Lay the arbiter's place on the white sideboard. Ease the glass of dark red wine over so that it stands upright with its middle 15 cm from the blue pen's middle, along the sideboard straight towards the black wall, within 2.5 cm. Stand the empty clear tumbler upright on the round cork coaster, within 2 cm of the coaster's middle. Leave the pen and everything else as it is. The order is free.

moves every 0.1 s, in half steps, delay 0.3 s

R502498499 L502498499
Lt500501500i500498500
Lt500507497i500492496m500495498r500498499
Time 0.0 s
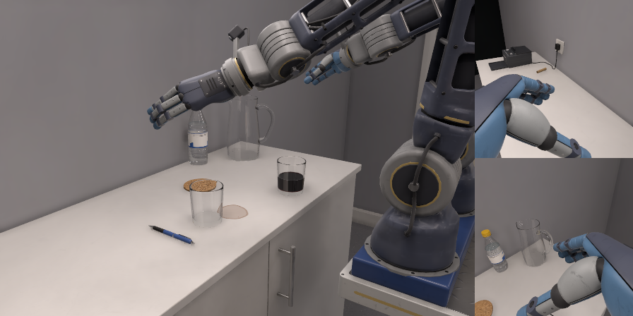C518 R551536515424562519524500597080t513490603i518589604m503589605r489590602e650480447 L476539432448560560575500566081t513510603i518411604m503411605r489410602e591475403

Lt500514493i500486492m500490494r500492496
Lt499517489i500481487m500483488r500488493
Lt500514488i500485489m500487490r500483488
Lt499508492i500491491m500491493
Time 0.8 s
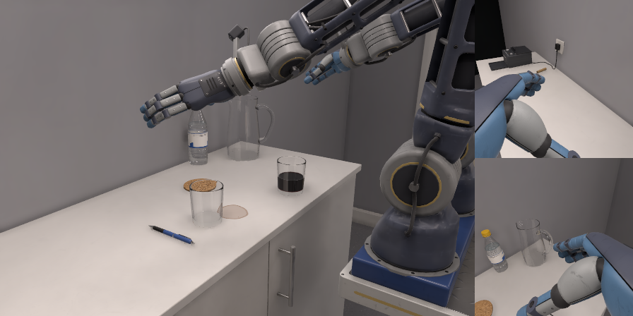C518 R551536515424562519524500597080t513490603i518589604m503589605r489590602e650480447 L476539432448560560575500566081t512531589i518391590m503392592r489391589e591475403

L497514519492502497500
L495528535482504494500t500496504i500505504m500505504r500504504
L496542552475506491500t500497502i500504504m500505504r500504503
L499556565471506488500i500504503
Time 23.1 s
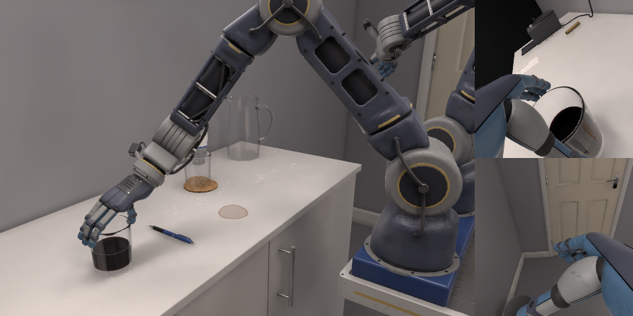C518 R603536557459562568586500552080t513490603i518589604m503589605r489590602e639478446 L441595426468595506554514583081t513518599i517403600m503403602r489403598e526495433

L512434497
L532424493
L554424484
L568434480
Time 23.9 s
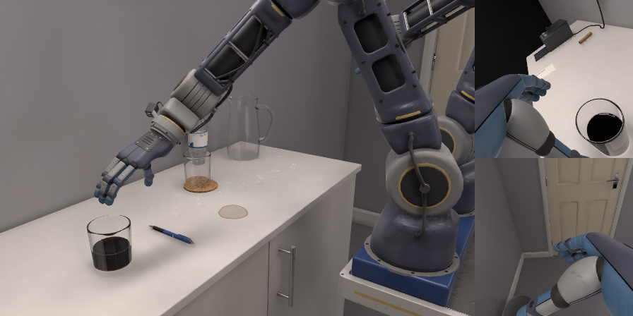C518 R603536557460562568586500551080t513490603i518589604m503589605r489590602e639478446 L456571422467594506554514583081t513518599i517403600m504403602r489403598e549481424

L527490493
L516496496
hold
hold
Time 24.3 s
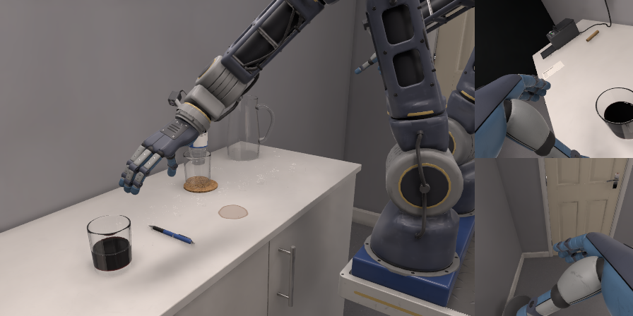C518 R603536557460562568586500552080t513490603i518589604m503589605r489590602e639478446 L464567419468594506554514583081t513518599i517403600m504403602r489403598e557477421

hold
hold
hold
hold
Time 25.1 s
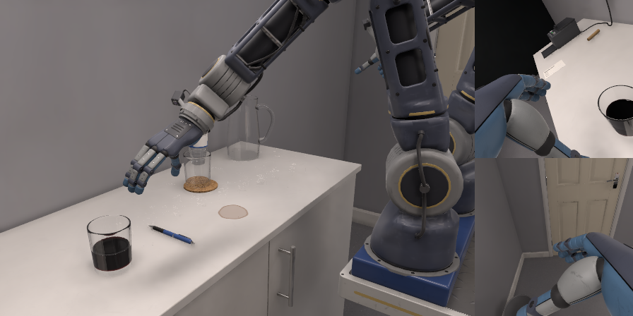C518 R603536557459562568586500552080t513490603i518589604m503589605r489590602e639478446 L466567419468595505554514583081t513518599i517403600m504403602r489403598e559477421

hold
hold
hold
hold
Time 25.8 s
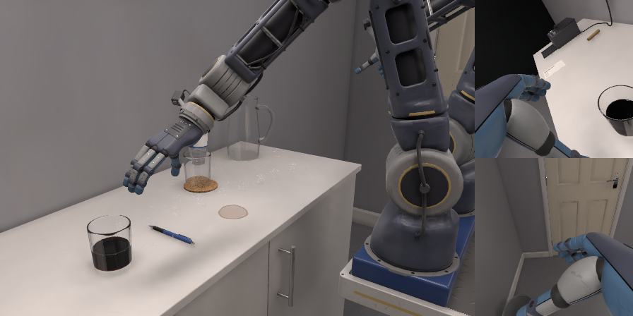C518 R603536557459562568586500552080t513490603i518589604m503589605r489590602e639478446 L466567419468595505554514583081t513518599i517403600m504403602r489403598e559477421

done
